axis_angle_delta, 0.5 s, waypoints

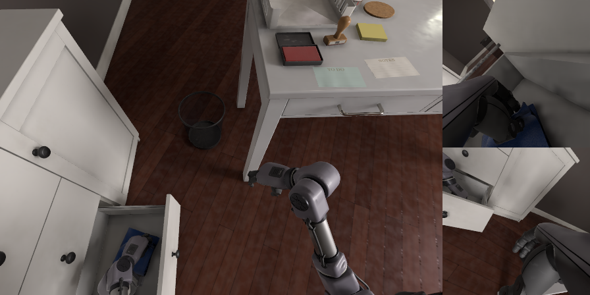R 355 -223 487, 0 0 -100, 76 64 0, 60, tips 15 9 125, 24 84 125, 5 84 125, -11 40 66, -27 37 60. L 364 278 154, 11 -3 -99, -82 57 -11, 2, tips 16 -41 122, 21 -58 125, 5 -56 124, -12 -43 56, -28 -40 51. Base. Head -20 62. Camera 220 -22 1145, 44 -16 -88, -34 -94 0

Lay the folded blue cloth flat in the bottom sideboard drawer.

right position: 0.0 0.0 0.0; gripper: 6.1; thumb: 0.0 0.0 0.0; index: 0.0 0.1 0.0; middle: 0.0 0.1 -0.1; ring: 0.0 0.0 0.0; little: 0.0 0.0 0.0
left position: -0.7 0.0 1.2; rotation: 0.42 0.24 -0.88 5.1; gripper: 0.0; thumb: 0.1 -1.1 -0.4; index: -0.1 0.6 -0.2; middle: 0.0 0.5 -0.2; ring: 0.0 0.0 0.0; little: 0.0 0.0 0.0
base: 0.0 0.0 0.0
head: 0.6 0.1
